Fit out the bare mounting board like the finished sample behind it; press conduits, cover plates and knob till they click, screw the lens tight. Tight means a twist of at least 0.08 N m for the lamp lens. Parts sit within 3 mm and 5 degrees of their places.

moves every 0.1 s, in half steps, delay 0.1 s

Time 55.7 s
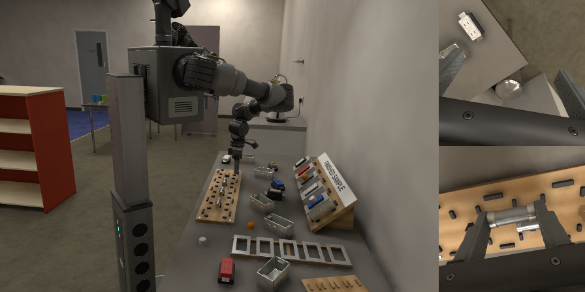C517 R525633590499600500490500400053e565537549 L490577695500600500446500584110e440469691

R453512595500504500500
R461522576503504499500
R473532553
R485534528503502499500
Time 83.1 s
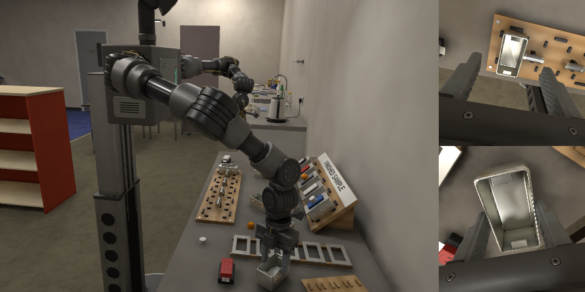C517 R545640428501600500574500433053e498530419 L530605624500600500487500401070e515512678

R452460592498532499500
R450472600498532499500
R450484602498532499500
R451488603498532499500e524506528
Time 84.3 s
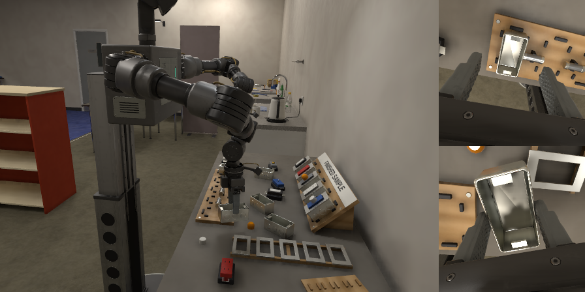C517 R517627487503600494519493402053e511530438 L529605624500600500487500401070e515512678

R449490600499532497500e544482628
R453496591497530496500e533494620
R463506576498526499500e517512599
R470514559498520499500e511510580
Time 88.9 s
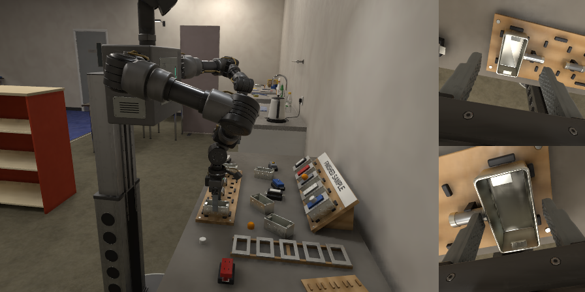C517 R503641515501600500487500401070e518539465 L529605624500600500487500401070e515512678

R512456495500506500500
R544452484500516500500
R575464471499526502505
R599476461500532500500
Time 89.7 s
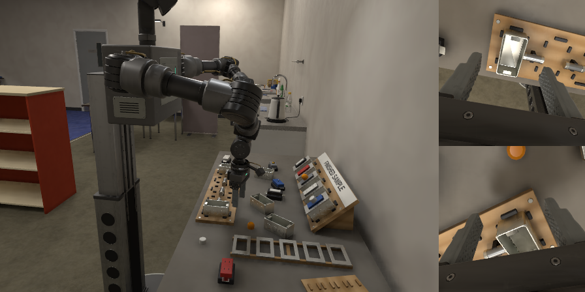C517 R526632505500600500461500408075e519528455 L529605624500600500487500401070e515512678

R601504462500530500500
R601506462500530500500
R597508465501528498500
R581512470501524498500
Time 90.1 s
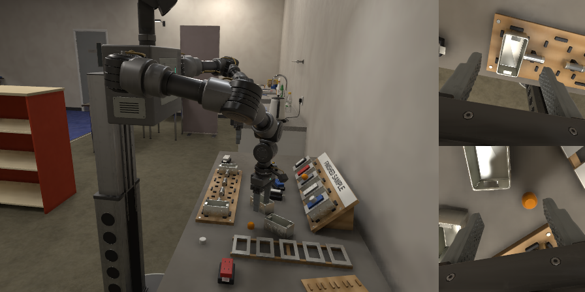C517 R547632497499600500441500419072e519528456 L529605625500600500487500401070e514512678

R561516477501520498500
R534520486498512499500
R514520494498506499500
R503514499
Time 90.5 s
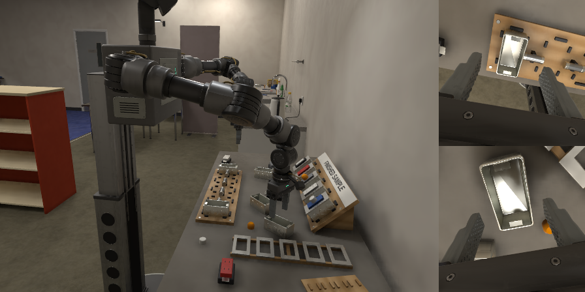C517 R560635492499600500431500428072e519532461 L529605624500600500487500401070e515512678

hold
hold
hold
hold
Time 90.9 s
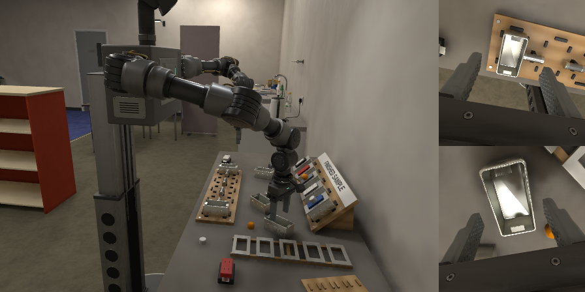C517 R561637492500600500430500429072e519533462 L529605624500600500487500401070e515512678

R501514498
R502528496500502500500
R501536498
R502530501
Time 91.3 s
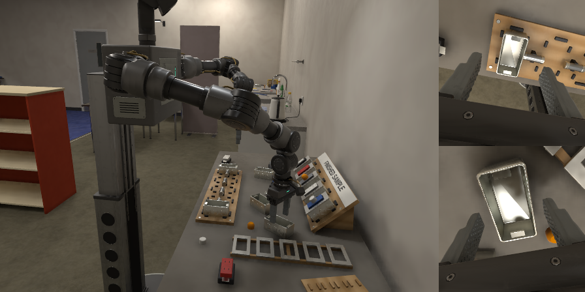C517 R561641491500600500429500429072e519535463 L529605625500600500487500401070e515512678

R500522500
R501510498
R500504500
hold
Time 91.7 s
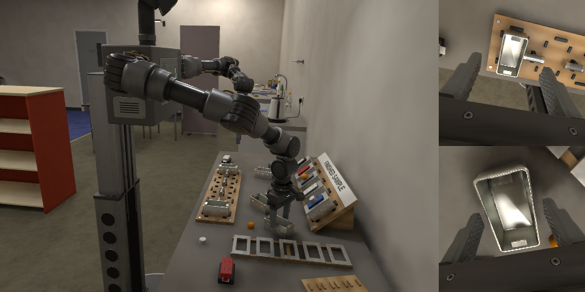C517 R561644491500600500429500429072e518539465 L529605625500600500487500401070e515512678

R498500499
R498500499500500500470
hold
R500500500
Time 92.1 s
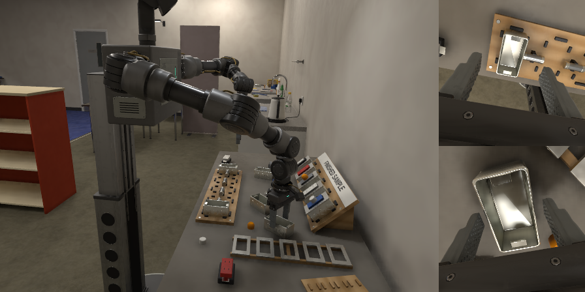C517 R561645491500600500429500429072e518539465 L529605624500600500487500401070e515512678

hold
hold
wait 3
R498478499500498500500
R494454504500494500500e509458482
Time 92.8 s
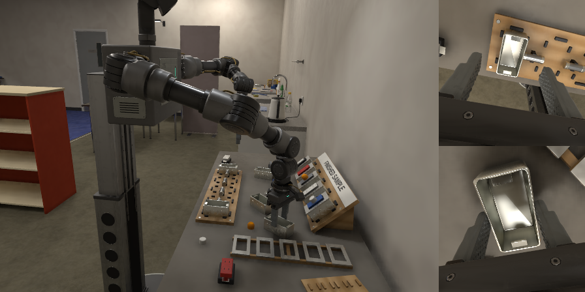C517 R561645491500600500429500429053e518539465 L529605624500600500487500401070e515512678

R478434520498488499500
R454432541498480499500
R436442559496476498500
R427458564496476500500
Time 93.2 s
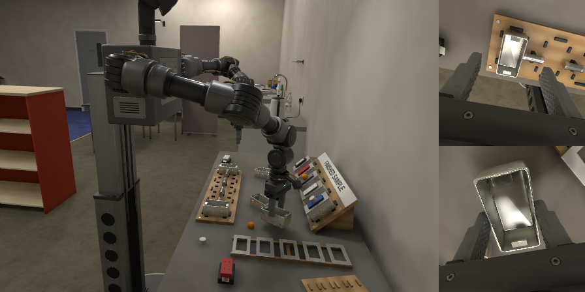C517 R557634495501600499435500424053e520530461 L530605624500600500487500401070e515512678

R423470571497476501500
R422476572497476501500
R423480571496476500500
R419480573496476500500
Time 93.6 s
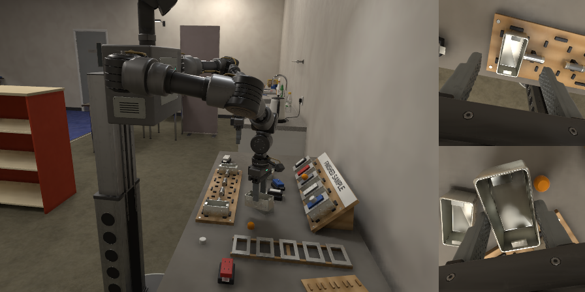C517 R542627509502600497449498414053e521525464 L529605625500600500487500401070e515512678

R419480573497476501500e508488563
R419480573496476503500
R419482571495476502500
R420486571496476500500
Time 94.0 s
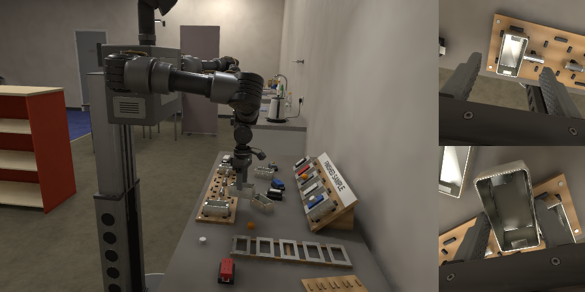C517 R526623524502600494464495407053e523523476 L529605624500600500487500401070e515512678

R425498567497476501500
R432512562496478503500
R448528543496482503500
R468540526497486501500
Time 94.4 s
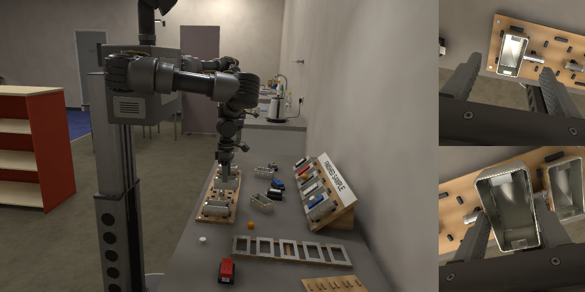C517 R511623538503600492480492402053e522525493 L529605625500600500487500401070e515512678

R486538511
R496528503
R500514500
hold
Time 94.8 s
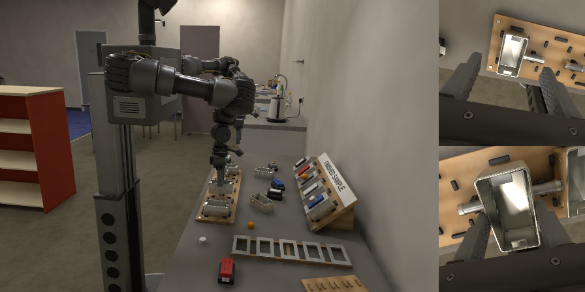C517 R507630542503600491487491401053e520531498 L529605625500600500487500401070e515512678

hold
hold
R502508501
R504518500
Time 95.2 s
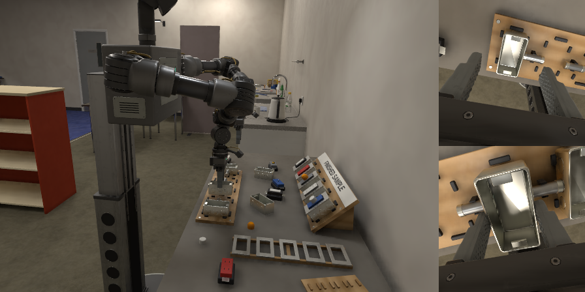C517 R507631542503600491487491401053e520532498 L529605625500600500487500401070e515512678

R502516501
R498506504501500498500
R498500508
R499500511501500498500
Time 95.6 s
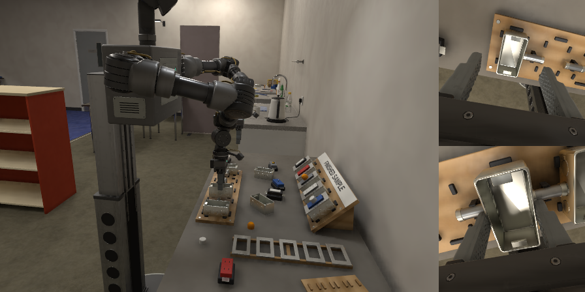C517 R507634542503600491486491401053e520534499 L530605624500600500487500401070e515512678

R501506507504500497500
R500516504509500496500
R499524502511500497500
R499526502510500498500
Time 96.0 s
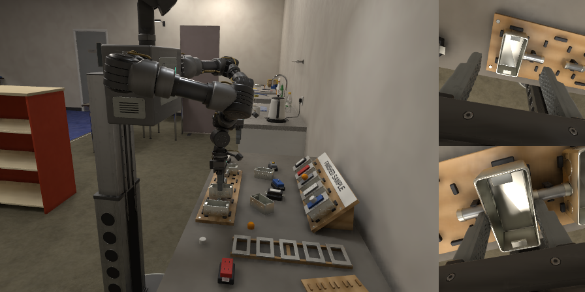C517 R507635543505600492486493401053e519535499 L529605624500600500487500401070e515512678

R498518504
R497508505
R492500507
R487498507
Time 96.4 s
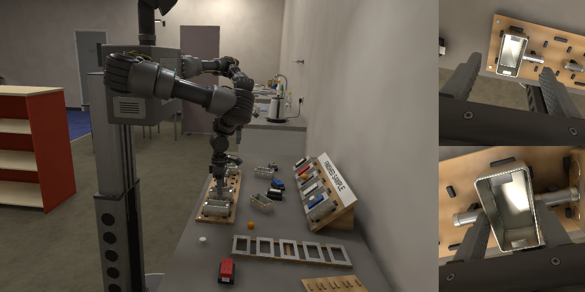C517 R507639542506600496486496401053e519538496 L529605624500600500487500401070e515512678

R487500507505500503500
R493502505506500505500
R498504504507500508500
R499508502506500510500
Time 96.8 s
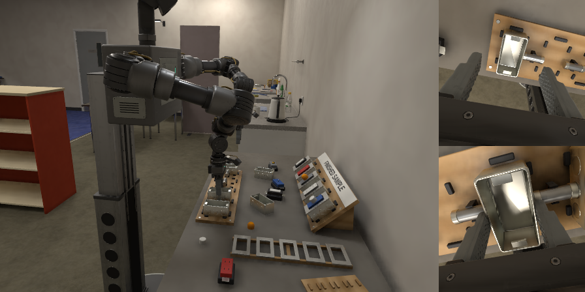C517 R506639542505600497486498401053e519539495 L529605624500600500487500401070e515512678

R502510501505500507500
R503508499
R503504499
hold
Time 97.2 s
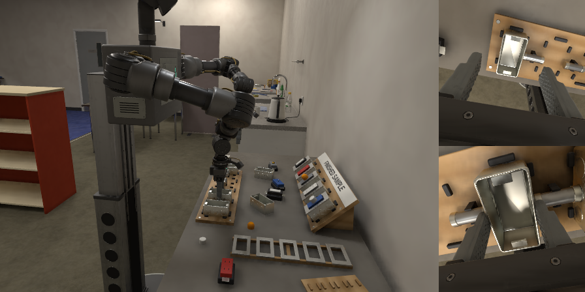C517 R506641542500600500486500401053e519540492 L529605624500600500487500401070e515512678

hold
hold
R500498500500500500500
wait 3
R500500500500500500517
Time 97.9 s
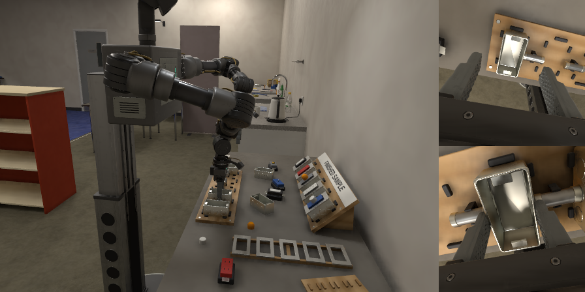C517 R506641542500600500486500401053e519540492 L529605625500600500487500401070e515512678

R500502500
hold
hold
hold
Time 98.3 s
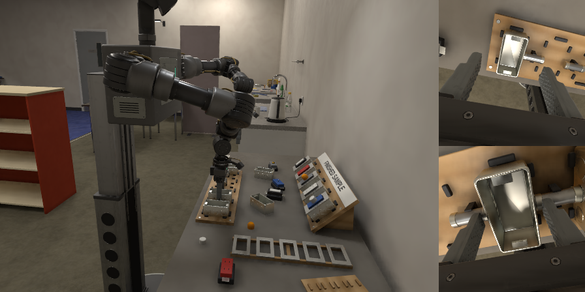C517 R506641542500600500486500401070e519540492 L529605625500600500487500401070e515512678

hold
R498476495 L521512498500504500500
R499454484 L547526495500508500505
R501444451 L574542491500512500500
R500450417 L590552490500514500500
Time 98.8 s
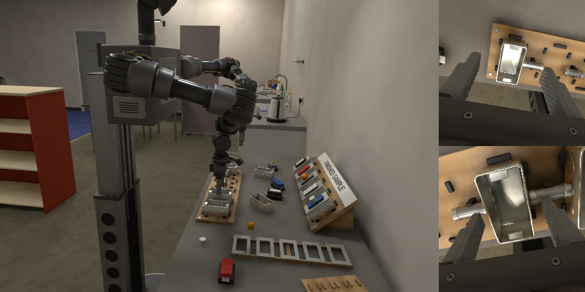C517 R506635540500600500487500401070e520537490 L535609624500600500484500401075e516513676

R499458396 L599560488500514500497
R499462389 L599564486500514500500e544532441
R497464388 L590568490501516498500e544532437
R496466390e490456389 L577572495501516498500
